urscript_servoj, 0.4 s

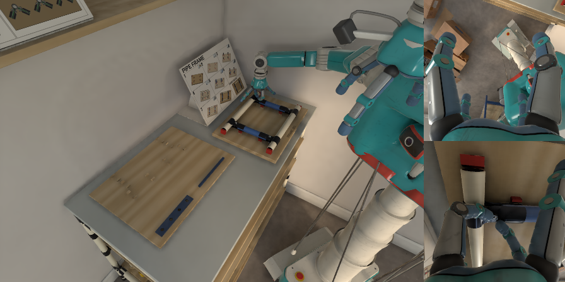R joints -40 56 37 74 71 -83 -127, 46 -746 850, -3 6 -100, 16 98 6, 10, tips 0 -12 111, 93 0 111, 0 12 111, -96 0 108. L joints 132 18 -76 41 -57 115 -31, 417 -17 1390, 0 0 -100, 0 -100 0, 126, tips 0 73 123, 73 0 123, 0 -73 123, -73 0 123. Torso joints 523. Base. Camera 770 129 1616, -33 -64 -70, -89 45 0
servoj([-0.7036, 0.9850, 0.6410, 1.2925, 1.2451, -1.4510, -2.2101]) # right
rq_move(235) # right
set_thumb([0.000, -0.012, 0.111]) # right
set_index([0.093, 0.000, 0.111]) # right
set_middle([0.000, 0.012, 0.111]) # right
set_ring([-0.096, 0.000, 0.108]) # right
servoj([2.3048, 0.3221, -1.3263, 0.7184, -0.9900, 2.0033, -0.5371]) # left
rq_move(0) # left
set_thumb([0.000, 0.073, 0.123]) # left
set_index([0.073, 0.000, 0.123]) # left
set_middle([0.000, -0.073, 0.123]) # left
set_ring([-0.073, 0.000, 0.123]) # left
set_torso([0.523])
set_base([0.000, 0.000, 0.0000])

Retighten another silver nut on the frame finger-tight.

servoj([-0.6775, 0.9567, 0.6668, 1.2945, 1.1929, -1.4799, -1.7593]) # right
rq_move(255) # right
set_thumb([0.000, -0.004, 0.111]) # right
set_index([0.096, 0.000, 0.108]) # right
set_middle([0.000, 0.005, 0.111]) # right
set_ring([-0.096, 0.000, 0.109]) # right
servoj([2.3057, 0.3186, -1.3268, 0.7129, -0.9906, 2.0046, -0.5391]) # left
set_base([0.000, 0.000, -0.0003])
